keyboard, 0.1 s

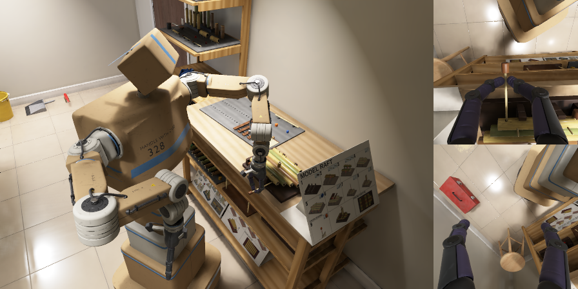R -131 868 554, -5 100 -2, 15 3 99, 126, tips 0 -74 146, 0 74 147. L 176 951 933, -2 100 -1, -53 -1 85, 3, tips 0 10 146, 0 -9 146. Base. Camera 1010, 0 60 80, 100 -1 0

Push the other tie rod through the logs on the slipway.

L> d2 r1 w1 x1
